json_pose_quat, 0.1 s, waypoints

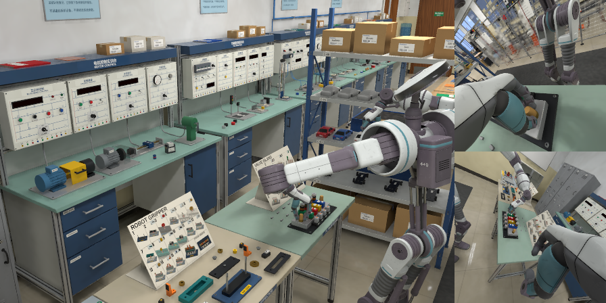R 597 -401 384, 0 0 -100, 17 99 0, 22, tips 24 29 133, 25 88 135, 9 54 92. L 445 256 61, 0 0 -100, 44 90 0, 13, tips 21 -40 153, 34 -75 155, 8 -72 154. Base. Camera -1105 1653 1169, 81 -49 -34, -52 -86 0
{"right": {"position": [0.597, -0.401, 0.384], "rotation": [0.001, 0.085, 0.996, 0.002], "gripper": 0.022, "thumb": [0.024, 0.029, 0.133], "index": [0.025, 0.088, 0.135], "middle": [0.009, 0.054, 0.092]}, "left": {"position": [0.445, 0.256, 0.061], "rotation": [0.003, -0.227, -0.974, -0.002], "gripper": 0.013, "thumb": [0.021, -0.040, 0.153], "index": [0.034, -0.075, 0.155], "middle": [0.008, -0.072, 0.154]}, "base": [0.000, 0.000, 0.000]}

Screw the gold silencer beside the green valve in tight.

{"right": {"position": [0.598, -0.401, 0.384], "rotation": [0.000, 0.085, 0.996, 0.001], "gripper": 0.023, "thumb": [0.025, 0.029, 0.133]}, "left": {"position": [0.446, 0.255, 0.061], "rotation": [0.003, -0.239, -0.971, -0.002], "gripper": 0.000, "thumb": [0.024, -0.058, 0.148], "index": [0.032, -0.064, 0.152], "middle": [0.008, -0.064, 0.150]}}
